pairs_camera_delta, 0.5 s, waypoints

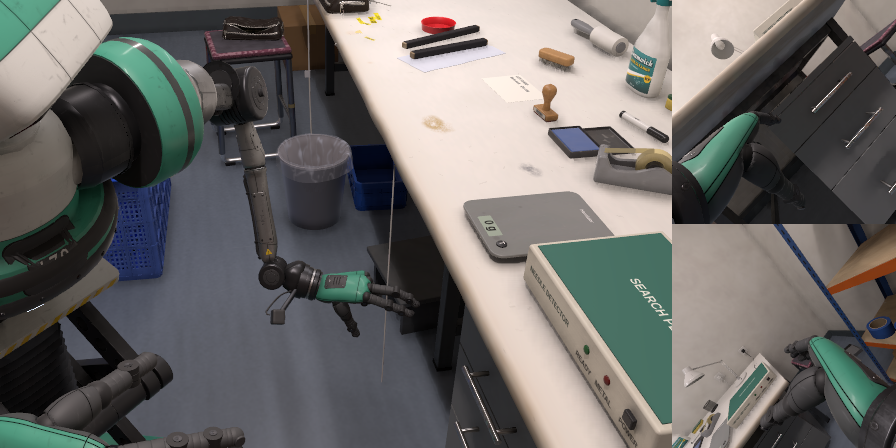R -118 138 555, 72 -26 65, 69 39 -61, 96, tips 15 -12 123, 21 106 124, 4 106 125, -13 107 122, -28 104 102. L 83 187 1347, 63 66 42, -76 40 51, 96, tips 12 14 122, 23 -117 119, 2 -127 120, -9 -38 59, -17 -27 73. Camera 958, 1 -83 -56

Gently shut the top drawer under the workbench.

done
